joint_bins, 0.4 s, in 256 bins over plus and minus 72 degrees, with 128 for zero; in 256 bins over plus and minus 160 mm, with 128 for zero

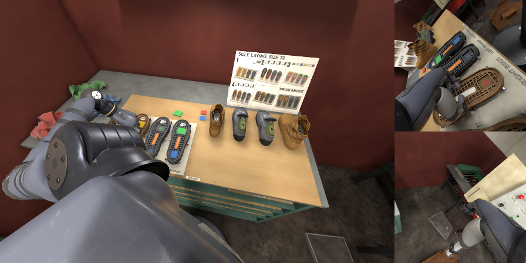R joints 69 91 -45 127 73 -90 58, 422 -421 364, 0 0 -100, 91 -42 0, 96, tips 15 -12 123, 21 106 124, 4 106 125, -13 107 122, -28 104 102. L joints -48 38 60 98 90 -90 -94, 180 573 68, 2 13 -99, -56 82 10, 6, tips 18 -31 106, 18 -62 108, 6 -43 74, -10 -40 66, -21 -40 59. Torso joints 800. Base. Head 45 53. Camera 102 52 643, 42 42 -80, 70 -71 0

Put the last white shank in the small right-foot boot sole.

128 127 128 128 128 127 128 255 128 128 128 128 128 128 128 128 128 128 128 128 128 128 128 127 139 130 121 125 125 131 53 127 135 130 127 124 128 128 128 128 128 128 128 128 128 128 128 128 128 128 128 128
